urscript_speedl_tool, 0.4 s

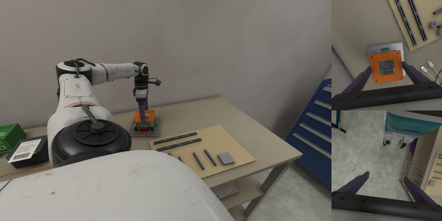R 319 188 -83, 0 100 0, -34 0 94, 128. L -119 451 654, 0 100 0, 0 0 -100, 111. Base. Head 70 33. Camera 1393, 0 54 84, 100 0 0

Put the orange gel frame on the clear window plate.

speedl(in_tool([0.000, 0.000, 0.000, 0.00, 0.00, 0.00]), a=5) # right
rq_move(0) # right
speedl(in_tool([0.000, 0.001, 0.020, 0.00, 0.00, 0.02]), a=5) # left
rq_move(53) # left
set_base([0.000, 0.000, 0.000])
set_head([0.00, 0.00])
